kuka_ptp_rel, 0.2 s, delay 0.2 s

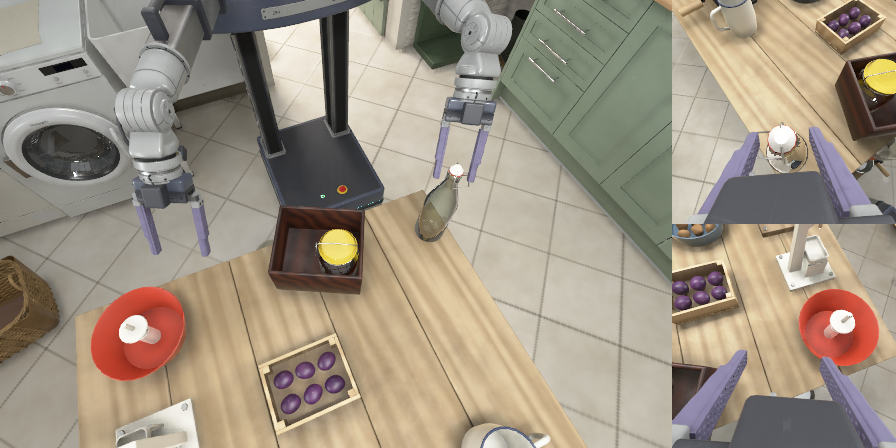R joints 24 76 102 0 -57 0, 695 -464 232, 49 -23 -84, -42 -91 0, 80. L joints -3 87 87 20 -58 -34, 748 67 242, 52 -31 -80, -52 -86 -1, 54. Torso joints 743. Camera 1039 -286 785, -45 16 -88, 37 93 -2

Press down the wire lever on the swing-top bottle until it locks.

L: PTP_REL {A1 -0.84, A2 6.8, A3 6.9, A4 -2.72, A5 -3.39, A6 1.95}
L: GRIP(54.0)
